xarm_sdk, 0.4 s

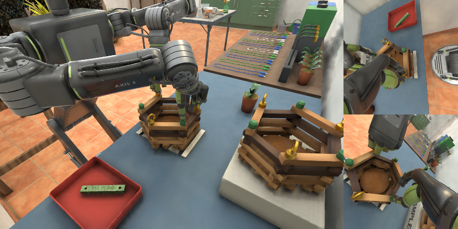R 541 3 147, 0 -2 -100, -19 98 -2, 34, tips 16 22 124, 24 71 126, 7 72 126, -10 40 66, -21 39 60. L 380 67 151, -18 29 -94, -48 81 34, 1, tips 15 -39 124, 23 -54 125, 6 -56 125, -10 -43 56, -22 -41 51. Base. Camera 758 -379 482, -45 64 -62, 83 56 -3
right.set_servo_cartesian([541.3, 3.3, 147.4, -179.1, -0.1, -169.2])
right.set_gripper_position(303)
right.move_thumb(15.7, 22.1, 124.2)
right.move_index(23.7, 71.1, 125.6)
right.move_middle(6.5, 71.5, 125.5)
right.move_ring(-9.7, 39.9, 66.0)
right.move_little(-21.2, 39.2, 59.5)
left.set_servo_cartesian([380.2, 67.4, 151.2, 159.9, -0.2, -149.1])
left.set_gripper_position(10)
left.move_thumb(14.9, -38.7, 123.7)
left.move_index(22.5, -53.8, 125.1)
left.move_middle(5.8, -55.9, 124.6)
left.move_ring(-10.5, -42.9, 55.7)
left.move_little(-22.0, -41.4, 50.6)
base.move(0.0, 0.0, 0.0)

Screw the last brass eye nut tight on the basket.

right.set_servo_cartesian([540.7, 3.3, 140.0, -179.6, -0.2, -169.1])
right.set_gripper_position(281)
right.move_thumb(14.7, 24.8, 124.2)
right.move_index(23.7, 70.9, 125.6)
right.move_middle(6.5, 71.5, 125.6)
right.move_ring(-9.7, 39.8, 65.5)
right.move_little(-21.2, 39.5, 59.6)
left.set_servo_cartesian([376.9, 67.8, 151.3, 160.1, -0.3, -199.1])
left.set_gripper_position(0)
left.move_thumb(15.8, -53.0, 118.6)
left.move_index(21.3, -45.4, 121.9)
left.move_middle(5.4, -49.2, 121.5)
left.move_ring(-10.7, -43.2, 55.6)
left.move_little(-21.2, -40.6, 51.1)
base.move(-0.1, 0.1, 0.0)
